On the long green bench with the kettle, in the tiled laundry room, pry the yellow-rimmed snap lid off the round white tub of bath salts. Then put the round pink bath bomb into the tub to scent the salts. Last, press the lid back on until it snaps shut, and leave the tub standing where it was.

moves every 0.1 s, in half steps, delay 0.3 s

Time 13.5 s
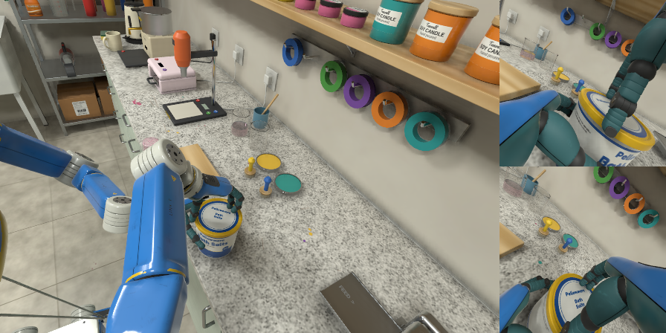C540 R492625357503600502590496544082t517492624i521587626m504592625e480580262 L492644359586534462460498408094t516513622i522403625m504404625e382649408

R503496502496498503500t497504501i500506499m500508499 Lt499496501i500506501m500503500
R505492503498488503500t503489496i500523494m500519495 Lt500501500i500499500m500499500
R503490502499476502500t501481491i501531490m500524492 Lt500503499i500496500m500496500
R501492498499470502500t500479489i501526490m500520493 Lt500504499i500493500m500492500
R497496498499468502500t498488492m500513494 Lt501510495i500483493m500481495
R497498498499466502500t497496496m500506497 Lt500507496
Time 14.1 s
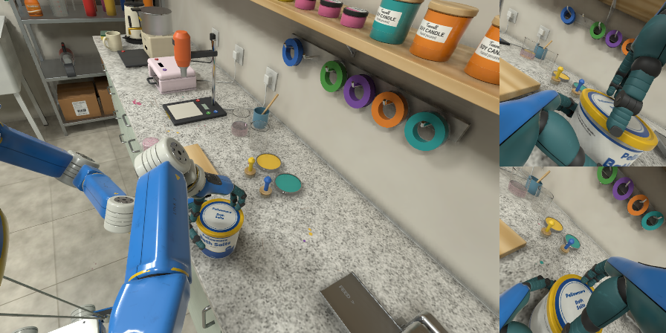C540 R493625358501600501587498549096t517488623i521601623m504605623e480579261 L492644359586534462460498408096t515515622i522403625m505404625e382649408

R496498500499468502500t499500499 Lt500503497
R497498501500480500500
Lt499498500i499499500
hold
hold
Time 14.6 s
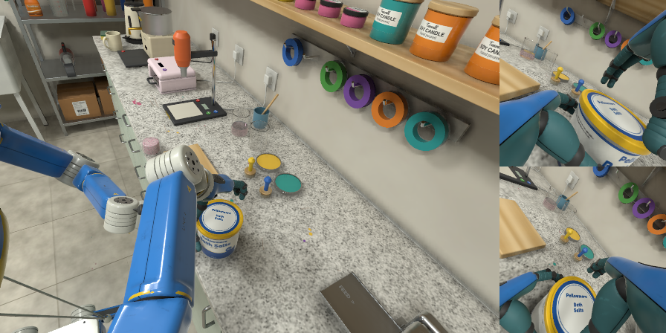C540 R493625357500600500570500571096t515474615i522620615m504621616e479580256 L492644359586534462460499408096t516524617i522385619m504385620e382649408

hold
hold
R501504498498500503500 L497498498501500498500
R506512497497500505500 L495498497504500497500
R507522495495498504500 L498498495504500497500
R505526496496500503500 L505498491504500497500
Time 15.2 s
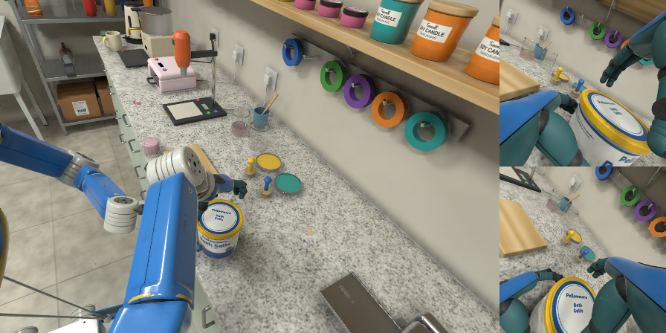C540 R493625357500600500569500572096t515473614i522620615m504621616e479580255 L492644359586534462460499408096t515522617i521385619m504384620e382649408

R501528498498500503500 L505498491
R501524498 L502496492
R498514499 L500496496
hold
hold
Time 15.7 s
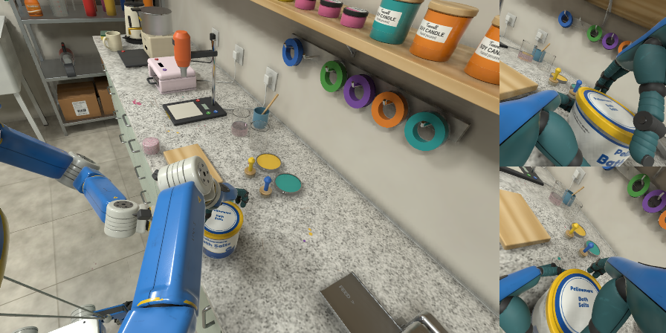C540 R495631356496600497569505572096t515473614i522620615m504621616e479582256 L493644357587534463460502408096t515522617i521385619m504384620e383650406

hold
R499494502499500497500t501507505i500489508m500488508 L501498503t500496503i500506504m500506503
R501492503t501512508 L504498505499500502500
R498492503i500486508m500488508 Li500509504m500506503
Rt500508504i499491504m500499500 Lt500494503i500509504m500505503
Rt501517504i499481506m500496499 Lt500494503m500504502
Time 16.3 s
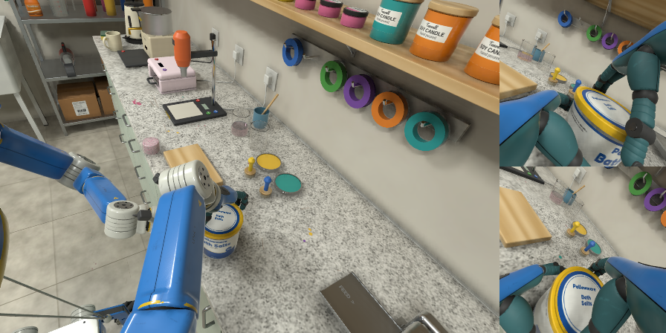C540 R495632356497600497569504572096t515474615i522619617m504619618e479583256 L493644357587534463460502408096t515521618i521385620m504385621e383650406

Ri499482505 Lt500494502m500505501
Ri499484505 Lt501499500i500497499m500505500
Rt500516504i499484504 Lm500506500
Rt500515504i499485504 Lm500506500
Rt500515504i499484505m500499500 Lm500506501
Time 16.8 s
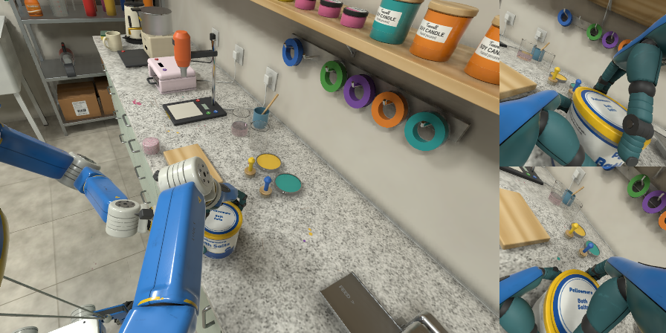C540 R495631357497600497569504572096t515479618i521613621m504607623e479583256 L494644357586534463460501408096t514516622i521395624m505394625e383649406

Rt500515504i500483505m500498500 Lm500501500
Rt500516504i500482505 Lt500485503i500511503m500505500
Rt501517504i499480506m500497501 Lt500468504i500521505m500511500
Lt501456502i499529505m500516500
Rt501519504i499480505m500496500 Lm500517500
Rt501519504i499478506m500495500 L500498500t501457502i500528504m500519499
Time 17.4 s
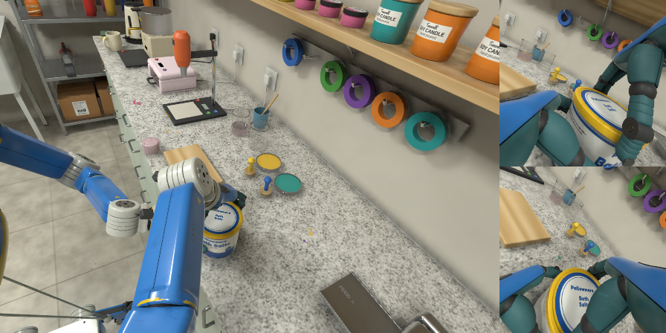C540 R495631356497600497569504572096t515482620i522611621m504607622e479583256 L494644357586534463460501408096t516514622i521394624m505400625e383649406

Rt501520505i499477506 Li500527504m500518499
R499500502501500498500t501522505m500495501 Lt502456502
R500496500502500497500
R498494499505500496500t501525505i500477506m500495501
R498492499506500494500e498494492 L500498500500500500500
R497490498506500494500t501526505i499476506m500493501
R496488500506500494500
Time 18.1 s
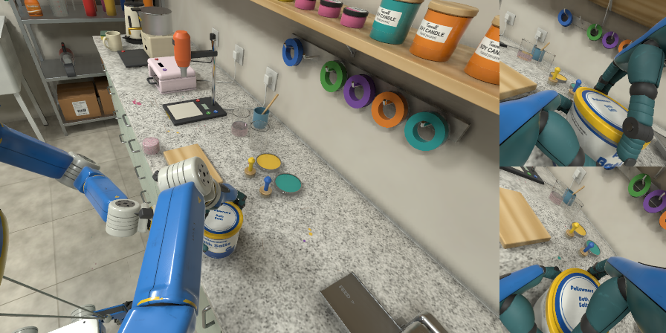C540 R495631356497600497569504573096t515482620i521611621m504606623e479583256 L494644357586534462460501408096t515512623i521398625m505402625e383649406

R497488501506500494500t500527505i499474506m500490501 L498500499
hold
Rt500529505i499473506m500490501
R497492501t500531505
hold
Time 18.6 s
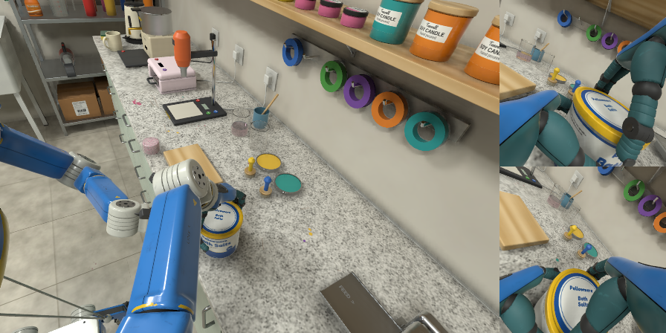C540 R495630356500600500569500573096t516483621i521610621m504607623e478582254 L494644357586533463460502409096t515512623i522398625m505402625e383649406

hold
R497490501 L497502501495500504500t504456502
R497488501505500496500 L498504499494500506500
R500488500i499472505m500489500 L497504501493500508500
R500488500 L497506501492500509500
R499488502504500493500
Rt497531504m501489501
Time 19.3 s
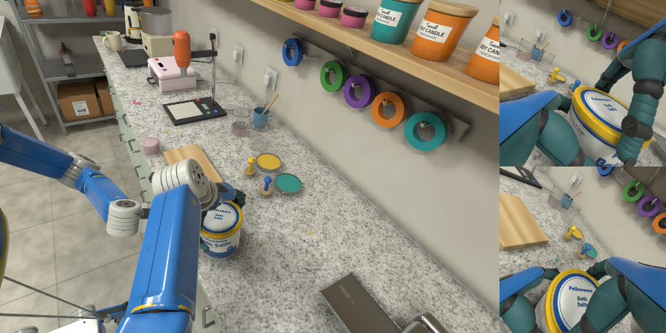C540 R494630356500600501569499573096t516483621i521610622m504607623e478582254 L494644357586533462460501409096t515511623i523398625m506401625e383649406

Lt504456502i497525503m498518499
hold
Rt496530504
R500490500504500497500 L495506502495500504500
R501486498 L495508502
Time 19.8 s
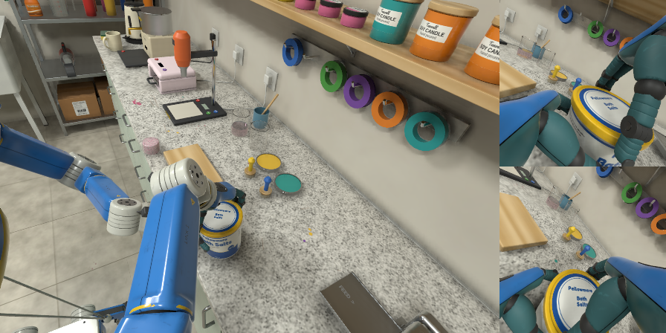C540 R495629356501600501569499572096t517483621i522610622m504607623e478582254 L494644357586535462460498408095t516511623i523399626m506401625e384649406

R501484498t495530504 L496510503494500506500
R497498496500500500500t497525503i500476505 L499506502
R499510497497500501500t503528502i499471499m500483500 L500508504
Rt504523501i499478499m500487500
Rt504514501i499485499m500492500
Rt503507501i500493500m500501501
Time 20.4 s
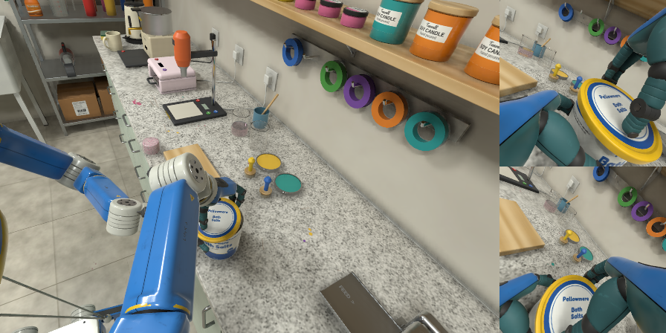C540 R495625356502600502569497572080t512499624i521594626m504596624e478580253 L494645357585536461460497409095t516511623i522400626m505401625e384649405

Rt503503501i500497500m500504501
R499516497t502500500i500499500m500504500
R503512499t502499500i500499500m500503500 L501504503497500501500
R505506503t502498500i500499500 L499502502501500498500i497523503m499519500e500498504
R508500507t502498500i500500501 L499498502502500497500e500496504
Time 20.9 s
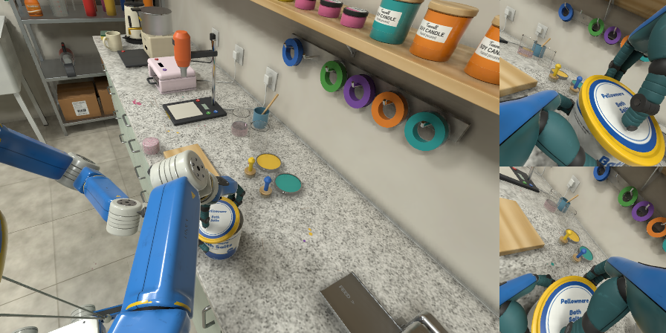C540 R495625356502600501569498573068t513502625i521585625m504587625e478580254 L494645357585536461460497409095t517511623i522400626m505401625e384649406

R507496508t501501500i500499500m500499500 L499496502503498495500e499498502
R503496506
R499496502t500494499i500516499m500513500 L497496501
hold
R497498498t500498500i500510500m500505500 Lt500457502
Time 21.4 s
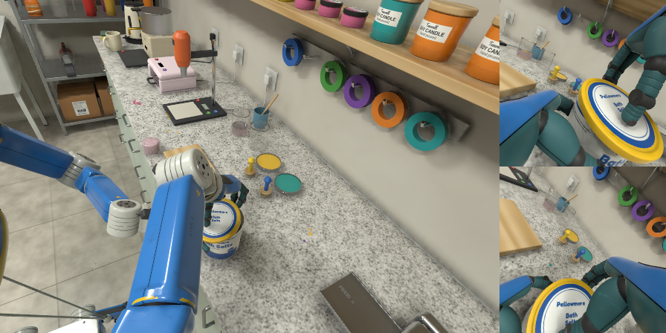C540 R497624357501600501569498572074t515499625i521586626m504589625e478580255 L494645357586535463460501408095t518511623i520399626m504402625e384649406

Rt500495500i500505500m500505500
R497496501i500503500m500503500 L497498501500500500500t499457502
hold
hold
Lt498458502
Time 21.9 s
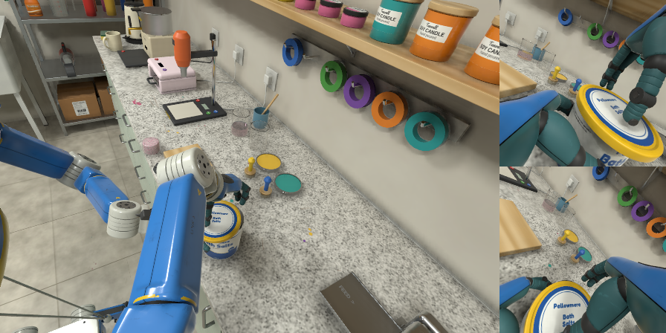C540 R498624358502600501569498572091t515494624i521601625m504599625e479579255 L494645357586534463460501408095t518510623i520399626m504402625e384649406

hold
R497498498t501495498i500507497m500508498 L497496501t498472503i500515503m501512500
R491498492503500499500t501487494i500519489m500519490 Lt500494501i500503501m500503500
R485498485t503479488i500519489m500516491 Lt500502500i500499500m500499500
R480506482t500483489i500516489m500514490 Lt501503499i500498499m500496500
R481514485t498490493i500507494 Lt501504499i500495498m500491500
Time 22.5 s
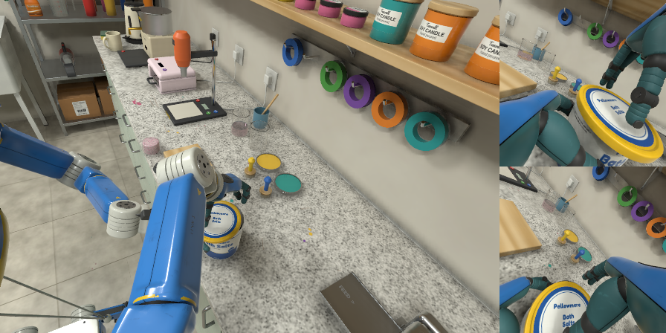C540 R497624357502600502569498572096t515488623i521606624m504607624e479579255 L494645357586535463460501408095t517510623i520398625m504401625e384649406

R489522491t498497497 Lt499512494i501483491m500482493
R495524497 L497496501t500513492i501480488
R498524499 Lt497508494i501485491m500491495
R497518501 Lt498501498i501498497
R497510501 Lt498498501i500503501
